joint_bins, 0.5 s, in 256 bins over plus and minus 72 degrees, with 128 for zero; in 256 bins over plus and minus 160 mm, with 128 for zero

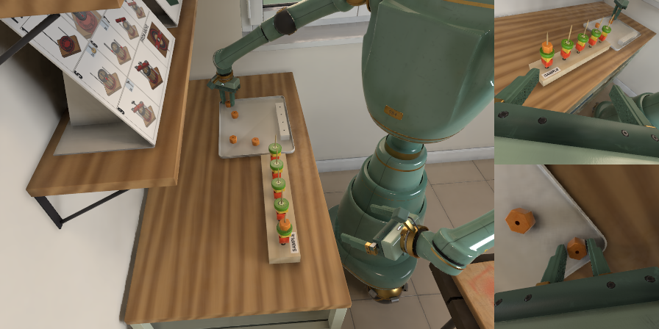R joints 13 58 -20 39 94 -71 -42, 275 -678 787, 0 -1 -100, 40 -92 1, 33. L joints 32 33 -28 76 128 -89 -55, 486 162 972, 5 -89 -45, -100 -5 0, 110. Torso joints 429. Camera 986 400 1719, -41 -56 -72, -77 64 -6

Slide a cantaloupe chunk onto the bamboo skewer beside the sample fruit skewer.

128 128 128 128 128 128 128 59 128 128 128 128 128 128 128 255 128
